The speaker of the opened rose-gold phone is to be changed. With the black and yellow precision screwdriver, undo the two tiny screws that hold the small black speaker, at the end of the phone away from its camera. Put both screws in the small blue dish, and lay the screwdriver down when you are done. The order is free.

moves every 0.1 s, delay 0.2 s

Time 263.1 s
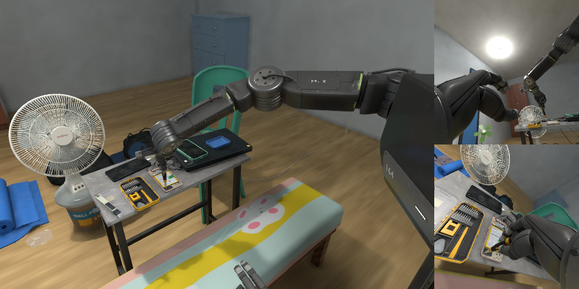C530 R455623428502600505463496593005t512530604i520548605m505549605r492536546l481535542e532554421 L515620332456518588543590502041t512487605i520434606m505434605r492466555l482467550e590611243

Rt502518493
hold
hold
R501501500500486500500
R502501500500472500500
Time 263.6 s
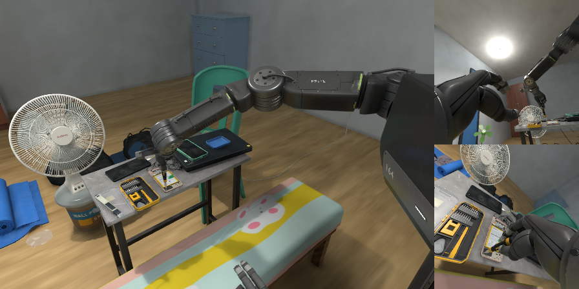C530 R455623428502600505464496593005t512530604i520548605m505549604r492536546l481535542e532554421 L515620332456518588543590502041t512487605i520434606m505434605r492466555l482467550e590611243

R502501500500461500500
R503501500499457500500
R502501500499455500500e520491534
R502501500499455500500
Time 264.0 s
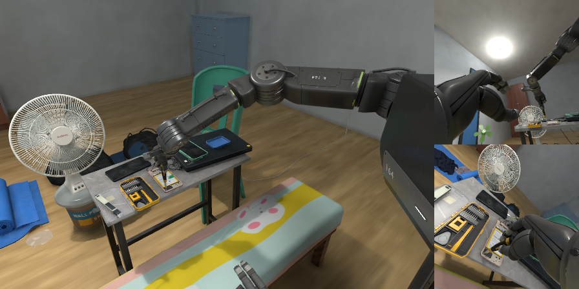C530 R455623428501600506447495585005t512530604i520548605m505549604r492536546l481535542e535551428 L515621332456518588543590502041t512487605i520434606m505434605r492466555l482467550e590611243

R502501500499455500500
R502501500499455500500
R502501500499455500500
R502502500499455500500
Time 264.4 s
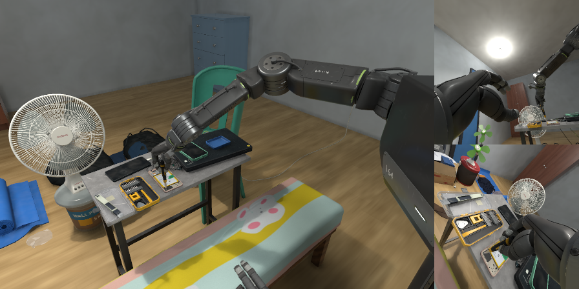C530 R455623428498600506410496543006t512530604i520548605m505549604r492536546l481535542e542549439 L515620332456518588543590502041t512487605i520434606m505434605r492466555l482467550e590611243

R502501501500455501500
R501501502500456501500
R501501503500456501500
R500501502499455501500
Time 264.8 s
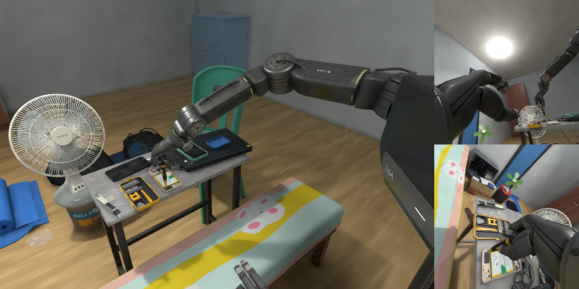C530 R455623427497600504400498492006t512530604i520548605m505549604r492536546l481535542e546551445 L515620332456518588543590502041t512487605i520434606m505434605r492466555l482467550e590611243

R501501502499455501500
R501500501498457501500
R502497499498469501500
R502494498498486501500
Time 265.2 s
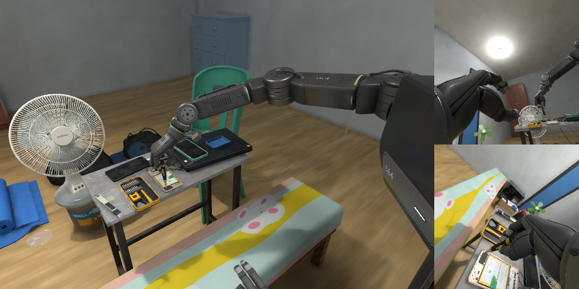C530 R455623428496600503417498445006t512530604i520548605m505549604r492536546l481535542e547561444 L515620332456518588543590502041t512487605i520434606m505434605r492466555l482467550e590611243

R502494499500512501500t503518493
R502495500500535501500t503515495i498492497m500492497e518480528
R502497500500546501500t503513495i499493497m500493497e518469526
R503499498499549501500t503516495i499492497m499492497
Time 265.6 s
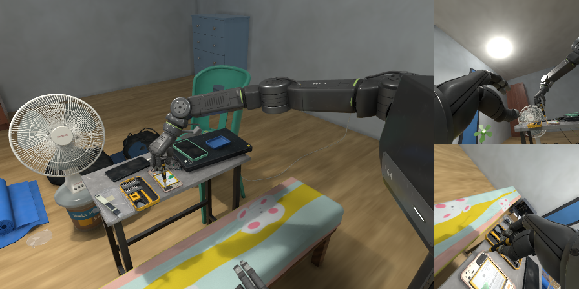C530 R455623428495600500430497429006t512530604i520548605m505549604r492536546l481535542e544564441 L515621332456518588543590502041t512487605i520434606m505434605r492466555l482467550e590611243

R503500497498548501500t503518493i498491496m499491496e500467503
R502499498498548501500i498490496
R501498498498549502500
R500497499500553502500i498490496
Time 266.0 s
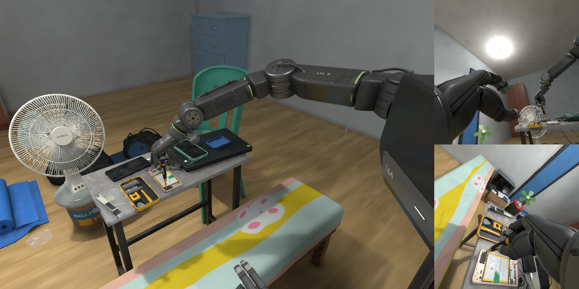C530 R455622428496600504403497475005t513530604i520548605m505549605r492536546l481535542e548553447 L515621332456518588543590502041t512487605i520434606m505434605r492466555l482467550e590611243

R499497499500557502500
R498497500501559502500
R499498500501560502500
R500499500501560501500e470510451
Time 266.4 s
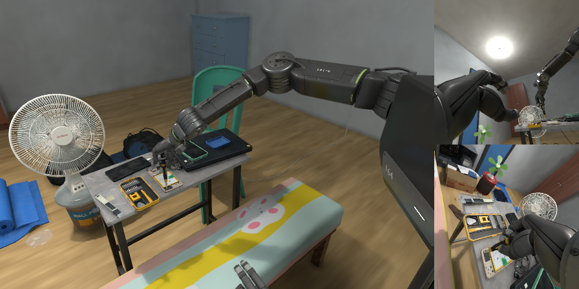C530 R456622428498600504406497533005t513530604i520548605m505549605r492536546l481535542e544549443 L515620332456518588543590502041t512487605i520434606m505434605r492466555l482467550e590611243

R501500499501556500500
R501500498501540500500
hold
hold
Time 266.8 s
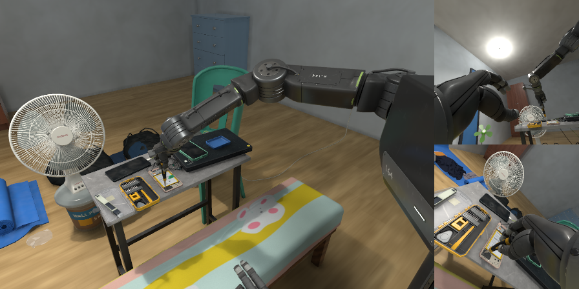C530 R455622428499600505447495585005t513530604i520548605m504549605r492536546l481535542e536552429 L515620332456518588543590502041t512487605i520434606m505434605r492466555l482467550e590611243

Rt500512496i498493497m500494497
hold
hold
hold
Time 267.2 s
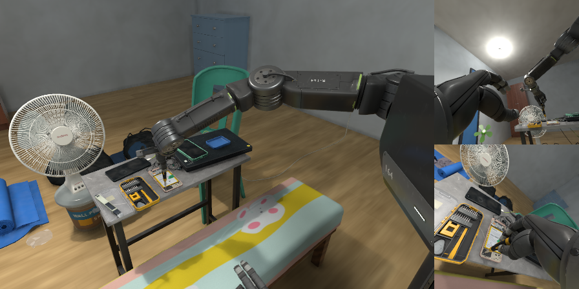C530 R455622428500600506463495593005t513530604i520548605m504549605r492536546l481535542e533554423 L515620332456518588543590502041t512487605i520434606m505434605r492466555l482467550e590611243

hold
hold
R502500500
R503501499
R503502499
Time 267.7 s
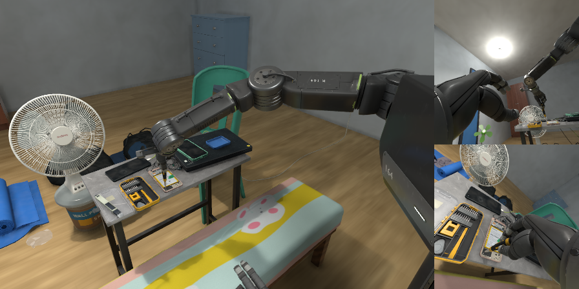C530 R455622428501600506464495593006t513530604i520548605m504549605r492536546l481535542e533554423 L515620332456518588543590502041t512487605i520434606m505434605r492466555l482467550e590611243

R502502499
R501502500
R501502500
hold
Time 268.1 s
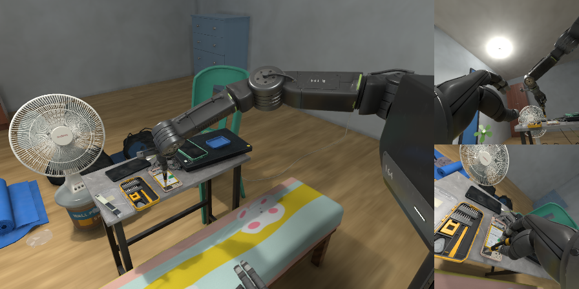C530 R456623427501600506464495593006t513530604i520548605m504549605r492536546l481535542e533555423 L515620332456518588543590502041t512487605i520434606m505434605r492466555l482467550e590611243

Rt501515494i499492497
Rt501517493i498491497m500493497
Rt501519492i498490496m500491496
hold
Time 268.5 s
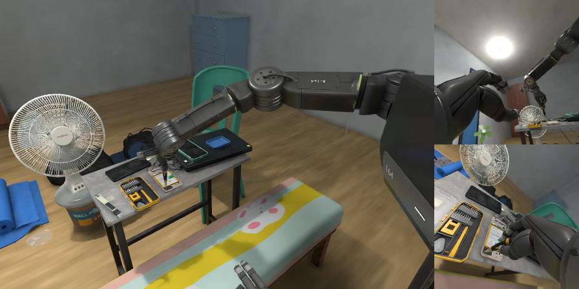C530 R456623427501600506464495593006t513530604i520548605m504549604r492536546l481535542e533555423 L515620332456518588543590502041t512487605i520434606m505434605r492466555l482467550e590611243

Rt502518493
hold
hold
hold
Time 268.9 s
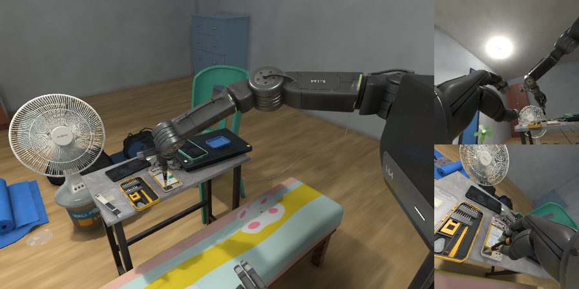C530 R456623427501600506464494593005t512531604i520548605m504549605r492536546l481535542e533555423 L515620332456518588543590502041t512487605i520434606m505434605r492466555l482467550e590611243

hold
R501501500500486500500
R502502501500471500500
R503502501499461500500e518486537
R503502502499457500500
R503502502499456500500
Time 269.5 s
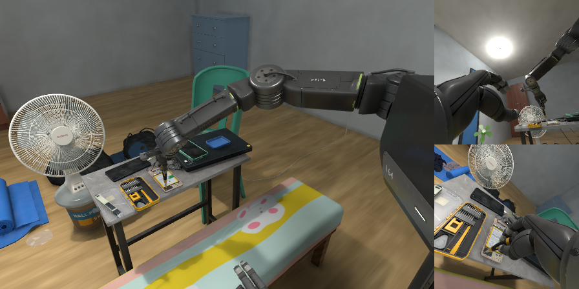C530 R455623427500600507452494587005t512531604i520548605m504549605r492536546l481535542e535554427 L515621332456518588543590502041t512487605i520434606m505434605r492466555l482467550e590611243

R503502502500455500500
R502501502500455500500
R502502502499455500500e517498522 Le500501500
R502502502499455500500
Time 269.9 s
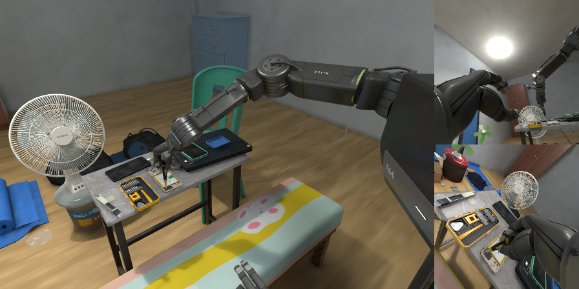C530 R456623428497600506416495554005t512531604i520548605m504549605r492536546l481535542e541550439 L515620332456518588543590502041t512487605i520434606m505434605r492466555l482467550e590611243

R502502502499455500500
R501502503500455500500
R500501504500456501500
R499501503499456501500
